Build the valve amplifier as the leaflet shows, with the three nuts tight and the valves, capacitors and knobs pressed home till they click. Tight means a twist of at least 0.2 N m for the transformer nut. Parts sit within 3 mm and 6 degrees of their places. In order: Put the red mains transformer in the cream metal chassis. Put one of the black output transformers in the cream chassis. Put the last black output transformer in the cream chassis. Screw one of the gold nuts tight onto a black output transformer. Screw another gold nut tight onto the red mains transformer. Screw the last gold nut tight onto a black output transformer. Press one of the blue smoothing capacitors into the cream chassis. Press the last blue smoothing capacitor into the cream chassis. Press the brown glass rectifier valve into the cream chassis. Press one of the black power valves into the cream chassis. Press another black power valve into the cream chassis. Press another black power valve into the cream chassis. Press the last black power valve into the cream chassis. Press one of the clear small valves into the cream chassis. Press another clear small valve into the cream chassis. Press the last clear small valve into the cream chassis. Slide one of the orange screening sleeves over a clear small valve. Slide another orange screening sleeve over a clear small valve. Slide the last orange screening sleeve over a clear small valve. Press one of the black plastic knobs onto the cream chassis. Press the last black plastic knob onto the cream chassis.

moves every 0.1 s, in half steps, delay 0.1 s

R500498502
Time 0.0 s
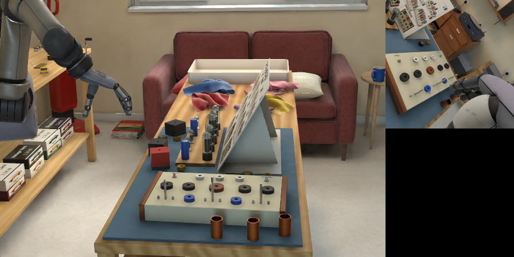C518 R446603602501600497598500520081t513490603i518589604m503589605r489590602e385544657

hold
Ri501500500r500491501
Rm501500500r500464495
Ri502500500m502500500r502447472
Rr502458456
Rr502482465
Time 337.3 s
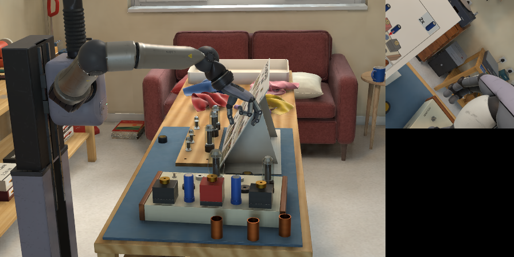C518 R530628655499600496599500488046t512510604i520569605m506568605r492534555e435576637

R454502632e501466529
R456504631e508462537
R454506632
R454504634
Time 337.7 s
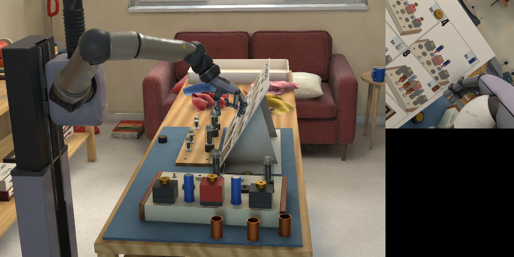C518 R523628678499600496599500488046t512510604i520569605m506568605r492534555e435570642

R454506632502500499500
R454510632e524464564
R455516629e529470568
R458532620e535478573
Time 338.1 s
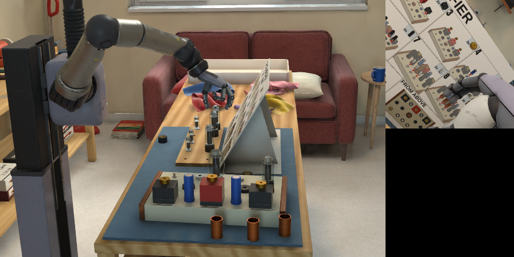C518 R515630700500600496599500488046t512510604i520569605m506568605r492534555e438562652

R465548603e536484570
R475560570e536496556
R486562539e531506536
R494544515
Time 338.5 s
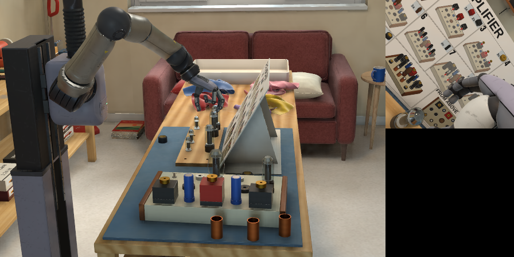C518 R509638717500600497599500488046t512510604i520569605m506568605r492534555e445559665

hold
hold
hold
hold
R504508499500498500500
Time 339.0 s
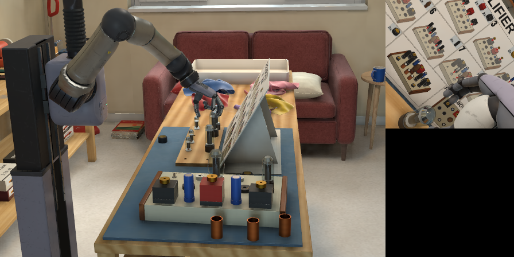C518 R509642718499600497599500488046t512510604i520569605m506568605r492534555e447560667

R508520497
R508542497
R506560498
R500572500
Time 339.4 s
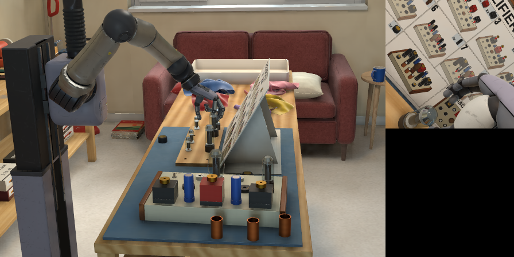C518 R510645717499600497599500489046t512510604i520569605m506568605r492534555e449561667

R498570501
R498554501
R498534501
hold
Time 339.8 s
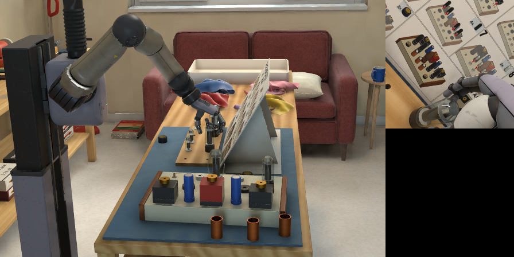C518 R510657717499600497599500489046t512510604i520569605m506568605r492534555e454565670

R499504503
hold
hold
Rt500505500i499496500m499496500
Rt500513500i499488500m499489500
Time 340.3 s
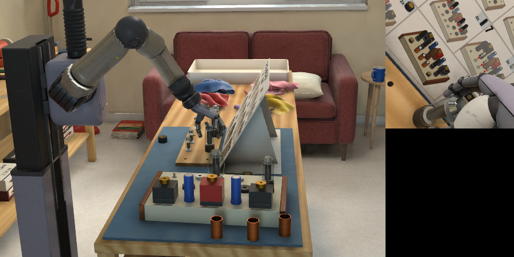C518 R510659717499600497599500489046t512510604i520569605m506568605r492534555e455566671

Ri500488500m500489500
Rt500501500i500499500m500500501
Rt501506499i500498500m500498500r500500499
Rt501515496i499494498m500494498r500500497
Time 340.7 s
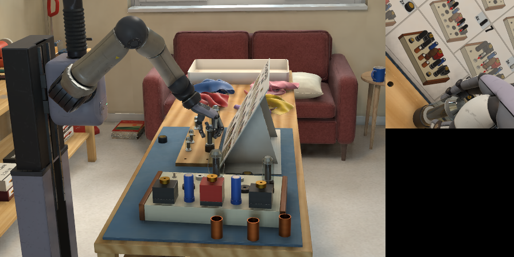C518 R510659717499600497599500489027t512519604i520559605m505559605r492534555e455566671

Rt502521494i499489497m500489496
R500490500
R501480502i499489497r500500498e493496492
R499460503t501512497i499493499m499495499r500500498
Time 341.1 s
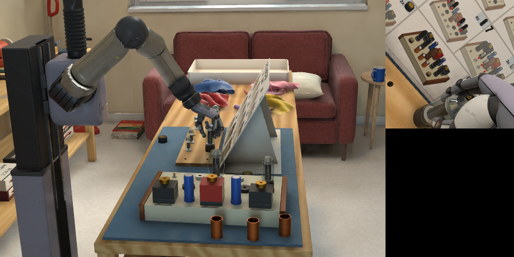C518 R510659717499600497599500489023t513523604i520558605m506558604r492534552e455566671

R499448504r500500498
R499458503r500500498
R499476503i499492498r500500498
hold
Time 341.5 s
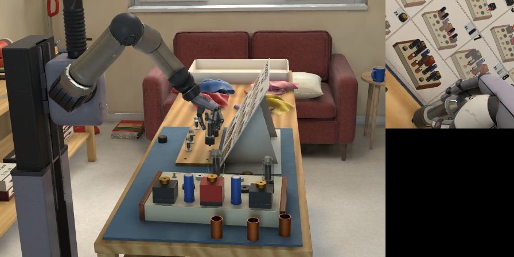C518 R510652717500600497599500489023t513522604i520559605m505558605r492534550e452563669

hold
Rr500501499
hold
hold
hold
R498500501r500501499
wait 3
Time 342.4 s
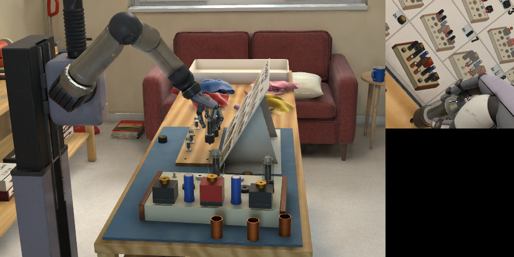C518 R510651717499600497599500489023t513522604i520558605m505558605r492536547e452563669

R492470482
R485440461
R473420431
R463422409e409488406
R459436391499500498500t501514496m500494498e401506394
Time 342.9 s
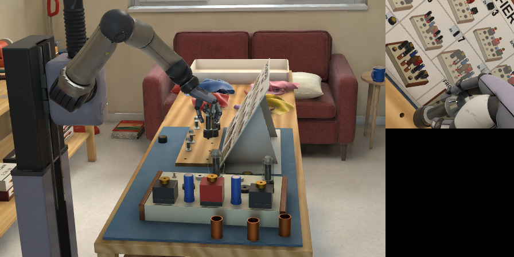C518 R508644711500600497599500489023t513522604i520558605m505558605r492536547e444560663

R457452384t501516496i499491498m500493498e399528388
R455470378500500500500t502518494i499490497m500492497e401564375
R452482377t502519494i498489497e404606366
R451492375500500500500t502520494i498488497m500490497e407646369
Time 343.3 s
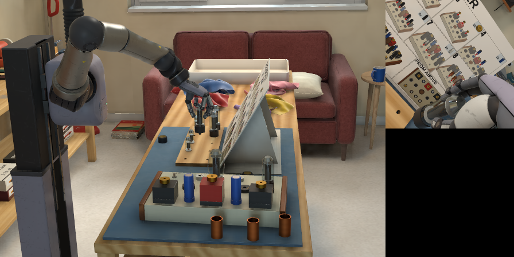C518 R501634692501600497599499489023t512523604i520558605m505558605r492536547e427564643

R453498374e407674388
R455500374e411686416
R457500373e416684446
R457500371500502500500e421672474
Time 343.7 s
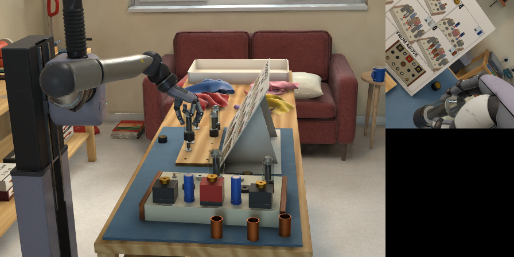C518 R493633670502600498599498489022t512523604i520558605m505557605r492536547e411591623

R453502368e423648496
R451504367
R451506369
R457514377e446572520
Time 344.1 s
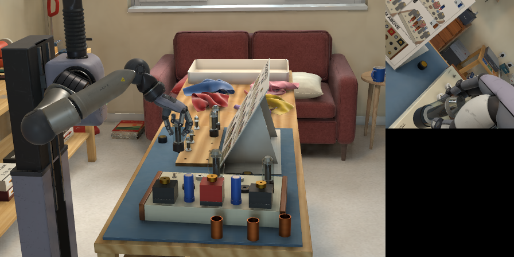C518 R485633647502600499599498489022t512522604i520558605m505557605r492536547e398619620

R462526395
R476542428
R487552462
R496540487
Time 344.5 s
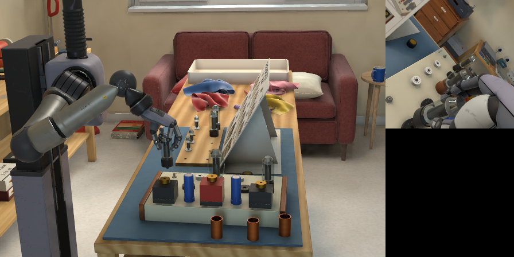C518 R478638629502600499599498489022t512522604i520558605m505557605r492536547e389630624

R499522498t501514496i499492498m500494498
hold
hold
hold
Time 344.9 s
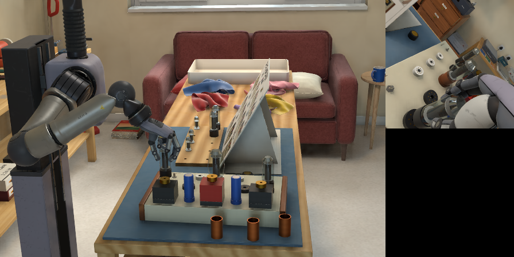C518 R478643627502600498599498489023t512522604i520558605m505557605r492536547e387632625

hold
hold
R503498501
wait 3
R502502506
R501508508501500502500
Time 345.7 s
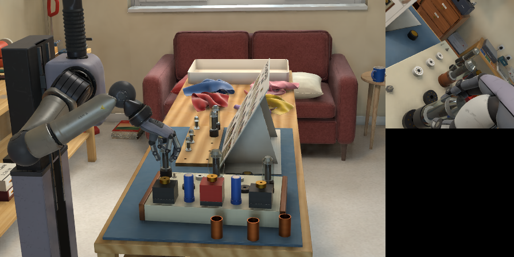C518 R478643627502600498599498488023t512522604i520558605m505557605r492536547e387632625

R501512508
R499512504
R501508502
hold
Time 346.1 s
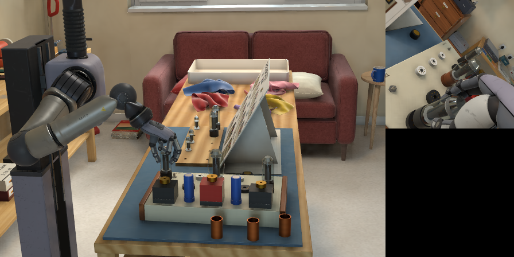C518 R478645627501600499599499488023t512522604i520558605m505557605r492536547e387632625

hold
hold
R500502500
R500504500
R500508500
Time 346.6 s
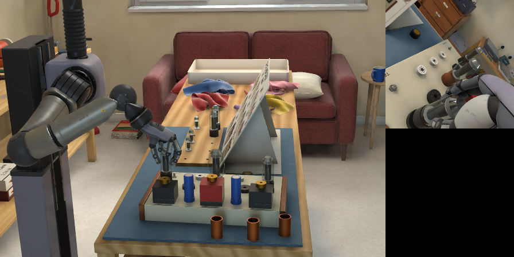C518 R478646627501600499599499488023t512522604i520558605m505557605r492536547e387633625

R501508502
R499508503
R499508503
hold
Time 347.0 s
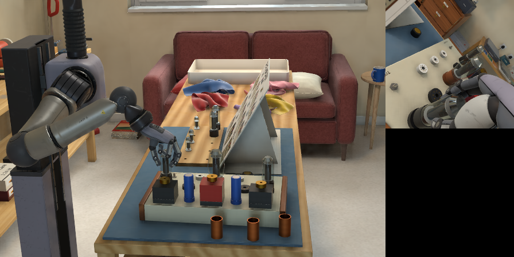C518 R478647627501600499599499489023t512522604i520558605m505557605r492536547e386633625

Rt502516495i499491498
Rt502518495i499490498m500493498
Rt502520493i499489497m500492497
Ri499488497m500491497
R501504502t503524491i498487496m500490496
R501510502t503527489i498485495m499488495
R501516502
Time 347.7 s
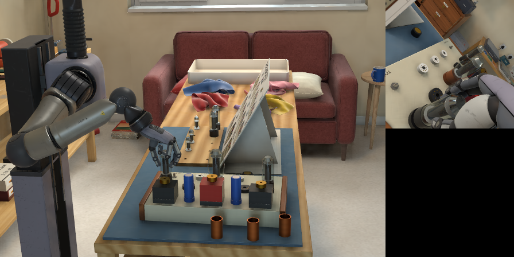C518 R478647627501600499599499489022t512523604i520558605m505557605r492536547e386634626

R501522502
R500526500t503526490m500489496
R502524499
hold
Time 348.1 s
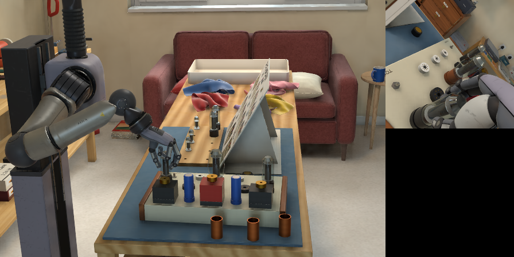C518 R478649627502600498599498489021t512524604i520558605m504557604r492536547e385634626

hold
R503508501
R503500501
hold
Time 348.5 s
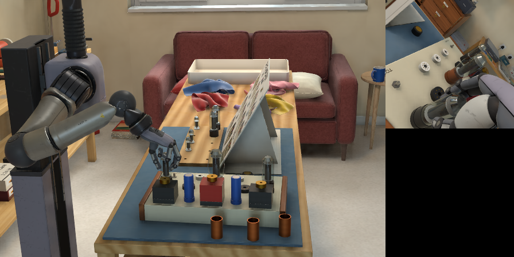C518 R478649627502600499599498489021t512523604i520558605m504557604r492536547e385634626

R501500502
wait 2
Rt502520493i498488497m501492497
R501502502t501507498i499496499m500497499
Rt500499500i500501500m500501500
Rt500498500i500502500m499502500
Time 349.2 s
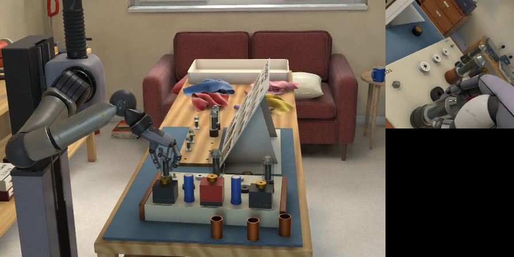C518 R478649627501600499599499488023t512522604i520559605m504558605r492536547e385634626

R502502499t500497500i500503500m500503500
Rt500496500i500504500m500504500
Rt500489500i500509500m500509500r500499504
Ri500506500m501507500r500498505
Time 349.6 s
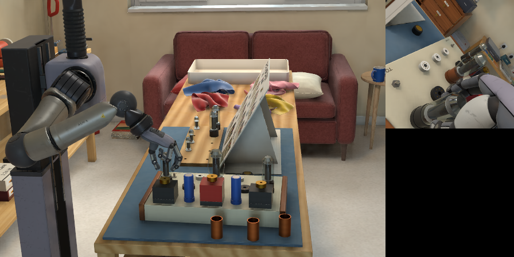C518 R478649627501600499599499488031t512518604i521563605m504562605r492536547e385634626

Rm501505500r500498506
Rr500499505
hold
Ri499501500
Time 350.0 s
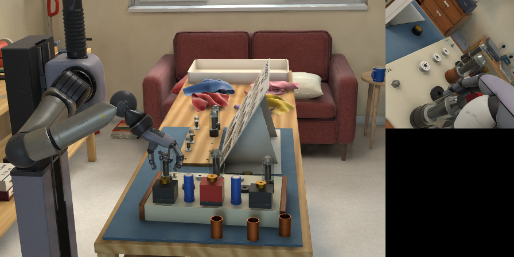C518 R478649627501600499599499488046t512510604i521568605m505568605r492534554e385634626

R501494504
R501470504
R502442506
R504418520
R510410541
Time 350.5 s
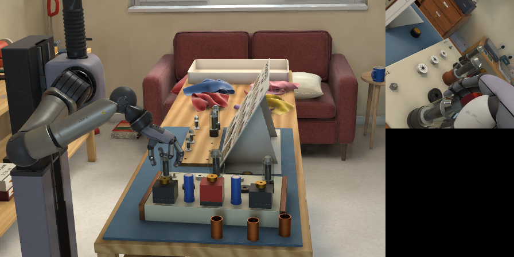C518 R478645627501600499599499488046t512510604i520569605m505568605r492534555e386632625

R519430576498500501500
R527458605
R533482624
R536494631
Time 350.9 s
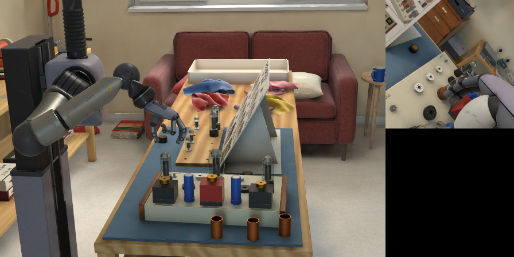C518 R481633638501600498599499488046t512510604i520569605m505568605r492534555e393623621

R537498633
R539500635
R537502635
R537502635
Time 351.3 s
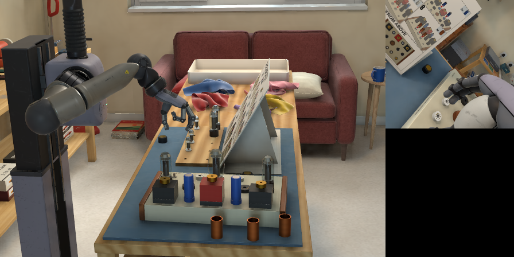C518 R487632660500600497599499488046t512510604i520569605m505568605r492534555e405607620

R537502633
R537502633
R538502633
R538502633
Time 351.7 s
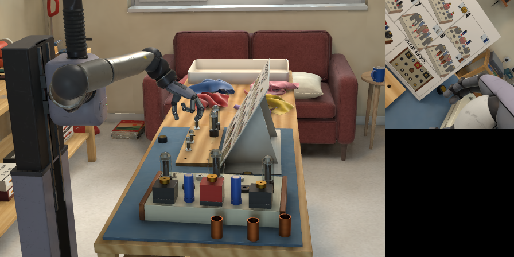C518 R493633683500600497599500488046t512510604i520569605m505568605r492534555e423586626

R540500632500500500500
R538496631
R538496633
R537496635e581470614
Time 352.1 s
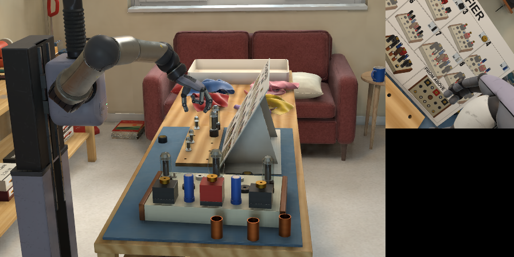C518 R500633705500600497599500488046t512510604i520569605m505568605r492534555e441572643

R535498634e575482616
R533498635e567492617
R532498633e557498620
R533502630e548508619
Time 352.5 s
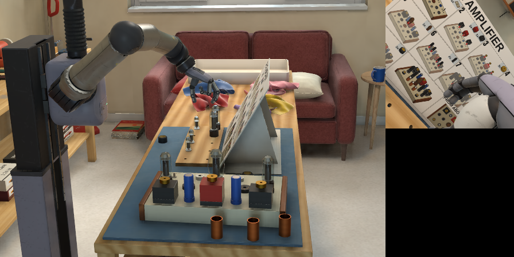C518 R507632728500600497599500488046t512510604i520569605m505568605r492534555e454568664

R530514621e541518615
R528530607e535526602
R518548572e529530573
R511556539
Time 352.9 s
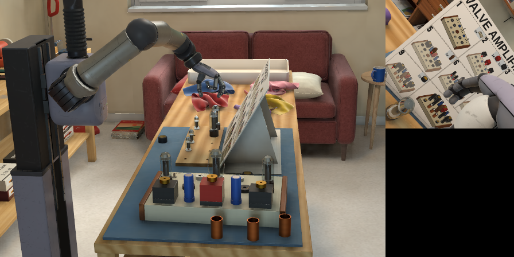C518 R512634750500600497599500488046t512510604i520569605m505568605r492534555e462570684

R504542511
hold
hold
hold
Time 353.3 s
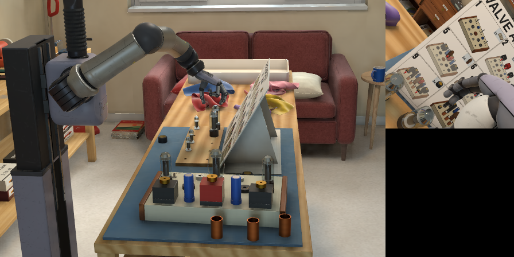C518 R514642754500600497599500488046t512510604i520569605m505568605r492534555e465574690

hold
hold
hold
R497500499
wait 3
R503520501
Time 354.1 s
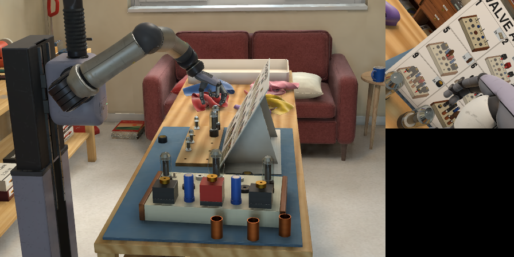C518 R514642754500600497599500488046t512510604i520569605m505568605r492534555e465574689

R505540503498500501500
R503558501
R501560502e516528509
R498558501
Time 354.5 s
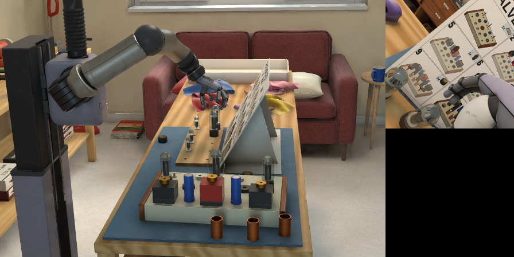C518 R514648754500600497599500488046t512510604i520569605m505568605r492534555e466576691

R498556501
R499544503
R499528503
R501512502
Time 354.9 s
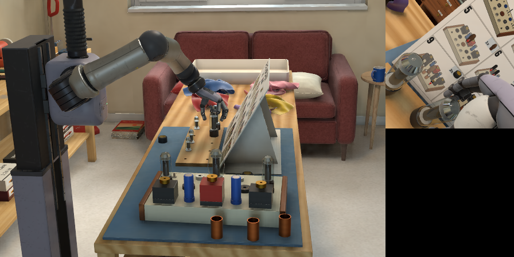C518 R514658754500600497599500488046t512510604i520569605m505568605r492534555e468580693

R500504500
hold
hold
hold
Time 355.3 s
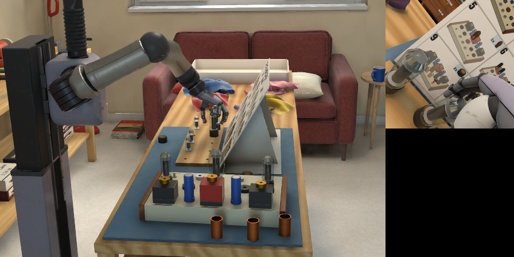C518 R515659754500600497599500488046t512510604i520569605m505568605r492534555e469581693

Rt501509500i500492500m500492500
Rt501513500i500488500m500489500
Ri500488500m500489500
Rt500502500i500499500m500499500
Rt500508499i500497499m500497499r500500499
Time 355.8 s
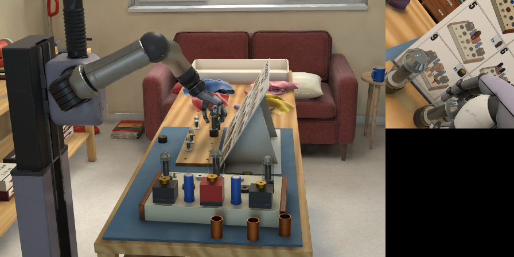C518 R515659754500600497599500488026t513520604i520559605m505559605r492534555e469581693

Rt501516496i499493498m500494498r500500497
Rt502519495i499491498m500491497
hold
R498494501t502519494i499489497m500489496r500500498
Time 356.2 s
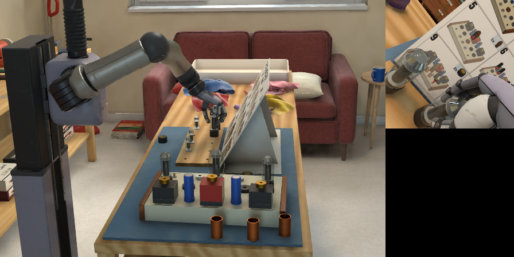C518 R515659754500600497599500488023t513522604i520558605m505558605r492534552e469581693

R498486501r500500498
R498470501i499489497r500500498
R499452503
R499452503m499490497r500500498
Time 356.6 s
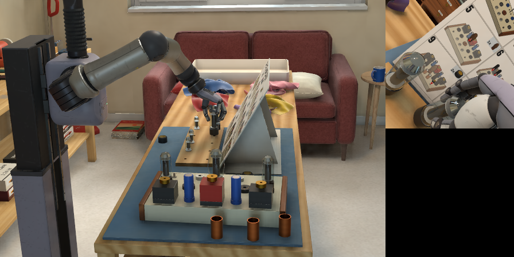C518 R514657754500600497599500488023t513522604i520558605m506558605r492534550e468580693

R498468501
R498486501
Rr500501499
hold
